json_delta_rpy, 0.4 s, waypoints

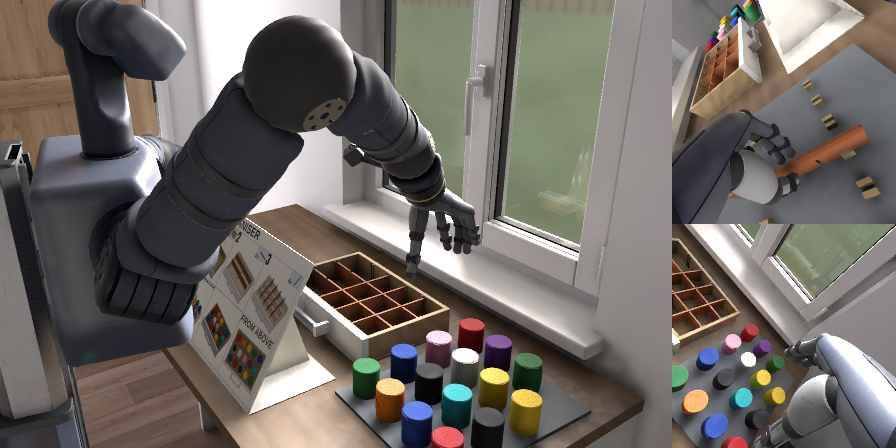R 491 -145 337, 0 0 -100, 87 50 0, 96, tips 15 -12 123, 21 106 124, 4 106 125, -13 107 122, -28 104 102. L 299 686 53, 0 -1 -100, -29 96 -1, 17, tips 15 -31 124, 23 -63 126, 6 -62 126, -10 -40 66, -21 -39 60. Camera 47 -913 753, 32 87 -38, 93 -36 -2

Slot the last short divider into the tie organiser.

{"left": {"position": {"x": 0.2, "y": 0.0, "z": -0.5}, "grip": 0.06, "thumb": {"thumb_x": 0.0, "thumb_y": -5.0, "thumb_z": 0.0}, "index": {"index_x": 0.0, "index_y": 6.0, "index_z": 0.0}, "middle": {"middle_x": 0.0, "middle_y": 6.0, "middle_z": 0.0}, "ring": {"ring_x": 0.0, "ring_y": 0.0, "ring_z": 0.1}, "little": {"little_x": 0.2, "little_y": 0.0, "little_z": 0.1}}}
